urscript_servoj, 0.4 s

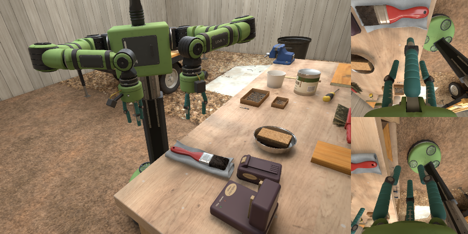R joints 96 24 -96 108 -86 85 92, 417 -39 132, 0 0 -100, -15 -99 0, 43. L joints 103 45 -100 107 98 -86 50, 459 176 159, 0 0 -100, -20 -98 0, 61. Torso joints 776. Camera 1127 65 529, -87 6 -50, 11 99 -8
servoj([1.6829, 0.4237, -1.6767, 1.8840, -1.4939, 1.4812, 1.6045]) # right
rq_move(148) # right
servoj([1.7979, 0.7811, -1.7511, 1.8679, 1.7159, -1.5080, 0.8687]) # left
rq_move(102) # left
set_torso([0.776])

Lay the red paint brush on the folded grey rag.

halt
